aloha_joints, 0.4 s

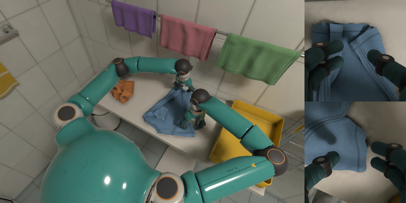R joints 111 69 -72 119 -82 89 -56, 442 -153 899, 1 0 -100, 67 -74 1, 40, tips 0 -29 146, 12 28 147, -12 28 147. L joints 116 34 -67 79 -108 93 -23, 614 -11 935, 34 2 -94, -2 -100 -3, 30, tips 0 24 146, 12 -23 147, -12 -23 147. Torso joints 384. Base. Camera -10 -258 1667, 48 37 -79, 58 -81 -2
[2.028, 0.585, -1.163, 1.375, -1.885, 1.625, -0.395, 0.24, 0.000, 0.024, 0.146, 0.012, -0.023, 0.147, -0.012, -0.023, 0.147, 1.937, 1.203, -1.254, 2.083, -1.427, 1.556, -0.982, 0.32, 0.000, -0.029, 0.146, 0.012, 0.028, 0.147, -0.012, 0.028, 0.147, 0.384, 0.000, 0.000, 0.000]

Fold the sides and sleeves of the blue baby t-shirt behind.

[2.028, 0.585, -1.163, 1.375, -1.885, 1.625, -0.395, 0.24, 0.000, 0.024, 0.146, 0.012, -0.023, 0.147, -0.012, -0.022, 0.147, 1.924, 1.228, -1.274, 2.102, -1.442, 1.531, -0.992, 0.23, 0.000, -0.022, 0.144, 0.012, 0.023, 0.146, -0.012, 0.022, 0.146, 0.384, 0.000, 0.000, 0.000]
